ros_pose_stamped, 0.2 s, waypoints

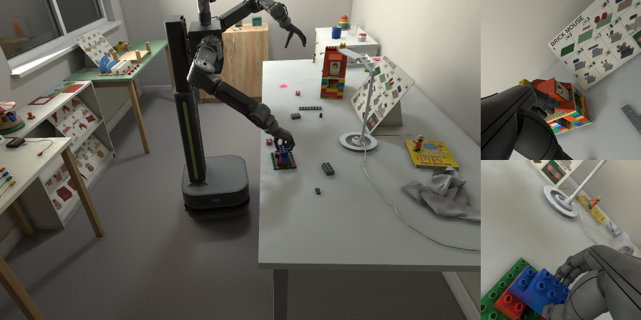R 340 -654 802, 1 1 -100, 100 -6 1, 26, tips 13 19 104, 20 57 105, 5 57 105, -9 36 47, -18 35 43. L 516 -58 1071, 0 0 -100, -100 0 0, 81, tips 13 10 103, 18 -89 104, 3 -90 105, -11 -90 102, -24 -88 86. Base. Camera 104 -1810 1527, 4 84 -55, 99 -8 -6
right_pose: {position: {x: 0.3402, y: -0.6541, z: 0.8018}, orientation: {x: -0.727, y: -0.687, z: -0.005, w: 0.001}}
right_gripper: {position: 0.0259}
right_thumb: {thumb_x: 0.0126, thumb_y: 0.0188, thumb_z: 0.1043}
right_index: {index_x: 0.0200, index_y: 0.0572, index_z: 0.1053}
right_middle: {middle_x: 0.0053, middle_y: 0.0574, middle_z: 0.1047}
right_ring: {ring_x: -0.0086, ring_y: 0.0364, ring_z: 0.0472}
right_little: {little_x: -0.0181, little_y: 0.0348, little_z: 0.0428}
left_pose: {position: {x: 0.5160, y: -0.0580, z: 1.0707}, orientation: {x: -0.707, y: 0.707, z: 0.001, w: 0.000}}
left_gripper: {position: 0.0806}
left_thumb: {thumb_x: 0.0126, thumb_y: 0.0103, thumb_z: 0.1033}
left_index: {index_x: 0.0177, index_y: -0.0890, index_z: 0.1043}
left_middle: {middle_x: 0.0033, middle_y: -0.0895, middle_z: 0.1052}
left_ring: {ring_x: -0.0105, ring_y: -0.0901, ring_z: 0.1021}
left_little: {little_x: -0.0237, little_y: -0.0879, little_z: 0.0857}
base: {forward: 0.0000, left: 0.0000, turn_left: 0.000}

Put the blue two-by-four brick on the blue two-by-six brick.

right_pose: {position: {x: 0.3400, y: -0.6532, z: 0.8015}, orientation: {x: -0.727, y: -0.687, z: -0.005, w: 0.001}}
right_gripper: {position: 0.0131}
right_thumb: {thumb_x: 0.0126, thumb_y: 0.0178, thumb_z: 0.1043}
right_index: {index_x: 0.0200, index_y: 0.0582, index_z: 0.1053}
right_middle: {middle_x: 0.0043, middle_y: 0.0574, middle_z: 0.1047}
right_ring: {ring_x: -0.0087, ring_y: 0.0367, ring_z: 0.0470}
right_little: {little_x: -0.0175, little_y: 0.0340, little_z: 0.0435}
left_pose: {position: {x: 0.5163, y: -0.0583, z: 1.0705}, orientation: {x: -0.707, y: 0.707, z: 0.001, w: 0.000}}
base: {forward: -0.0001, left: 0.0002, turn_left: 0.000}
